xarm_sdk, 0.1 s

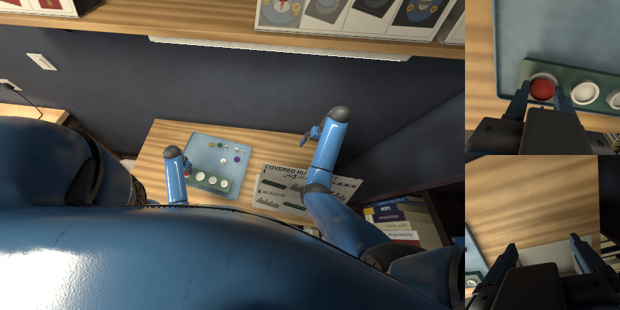R 575 -277 211, 0 0 -100, 0 -100 0, 94. L 332 350 61, 0 0 -100, -5 -100 0, 45. Base. Camera 92 16 892, 44 11 -89, 25 -97 0
right.set_servo_cartesian([574.8, -277.0, 211.2, 180.0, 0.0, 0.0])
right.set_gripper_position(850)
left.set_servo_cartesian([332.4, 349.9, 60.5, -179.8, -0.2, -2.9])
left.set_gripper_position(408)
base.move(0.0, 0.0, 0.0)

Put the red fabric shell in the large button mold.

right.set_servo_cartesian([574.8, -277.1, 211.2, 180.0, 0.0, 0.0])
left.set_servo_cartesian([332.6, 349.9, 57.5, -179.8, -0.3, -2.9])
left.set_gripper_position(355)
base.move(-0.1, 0.0, 0.0)
